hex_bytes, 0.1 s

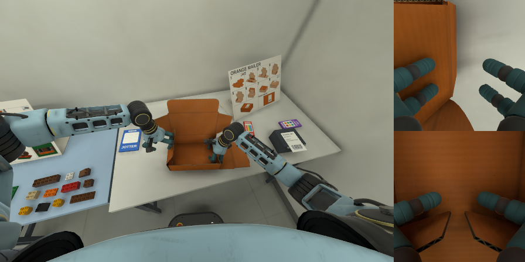R 78 644 318, -33 94 0, -3 -1 100, 37, tips 19 -26 111, 19 27 111, -19 27 111, -19 -26 111. L -160 536 308, 14 99 1, -99 14 -3, 52, tips 19 33 117, 19 -35 117, -19 -35 117, -19 33 116. Base. Head -4 54. Camera 650, 0 81 59, 100 0 0

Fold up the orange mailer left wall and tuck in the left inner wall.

800800800800800800ABB8008008008008008008008008008008008008007AE8877F68048008B8800800800800800800800800800800800800800800800800800
